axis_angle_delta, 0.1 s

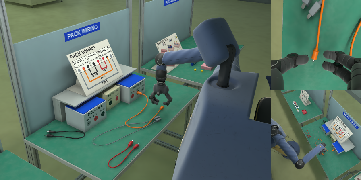R 546 -785 58, 0 -13 -99, 100 5 -1, 33, tips 0 -29 158, 15 27 160, -15 27 160. Base. Camera -50 917 1124, 38 -80 -47, -90 -43 1

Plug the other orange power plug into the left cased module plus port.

position: 0.0 -0.5 -1.7; rotation: -0.35 -0.57 -0.74 0.7; thumb: 0.0 0.0 0.0; index: 0.0 0.0 0.0; middle: 0.0 0.0 -0.1
base: 0.0 0.0 0.0
